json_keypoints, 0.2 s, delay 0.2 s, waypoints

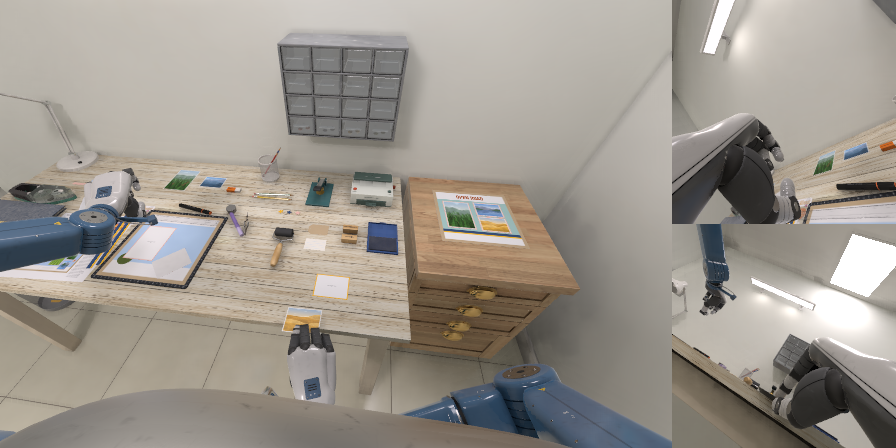R 441 154 764, 86 30 -42, 40 13 91, 0, tips 22 54 177, 24 72 178, 9 61 100, -14 57 89, -30 57 80. L 732 722 940, 59 30 -75, -67 -34 -66, 18, tips 24 -39 155, 24 -95 156, 9 -62 105, -14 -57 94, -30 -55 85. Camera 136 15 1496, 71 9 -70, 13 -99 0
{"right": {"points": [338.5, 118.2, 814.5, 437.2, 152.4, 754.5, 445.3, 155.1, 772.6], "thumb": [21.6, 54.0, 176.6], "index": [23.6, 72.4, 178.2], "middle": [9.2, 60.6, 100.2], "ring": [-13.9, 57.1, 89.2], "little": [-29.8, 56.6, 80.3]}, "left": {"points": [661.3, 685.4, 1029.7, 719.5, 715.1, 927.3, 745.0, 727.9, 952.5], "thumb": [24.1, -38.8, 154.7], "index": [24.3, -94.8, 156.1], "middle": [8.7, -61.7, 105.3], "ring": [-14.0, -57.2, 94.0], "little": [-30.1, -55.4, 84.6]}}

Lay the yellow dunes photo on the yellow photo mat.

{"right": {"points": [359.9, 108.9, 860.6, 458.5, 143.0, 800.3, 466.7, 145.7, 818.8], "thumb": [22.0, 63.5, 173.6], "index": [25.4, 61.3, 174.2], "middle": [9.3, 60.9, 91.5], "ring": [-14.2, 58.6, 81.2], "little": [-30.3, 59.0, 72.9]}, "left": {"points": [661.1, 685.3, 1030.5, 719.3, 715.0, 928.1, 744.7, 727.8, 953.3], "thumb": [24.3, -38.3, 154.2], "index": [23.6, -93.9, 156.0], "middle": [8.6, -61.9, 105.5], "ring": [-14.1, -57.3, 93.9], "little": [-29.8, -55.3, 84.8]}}
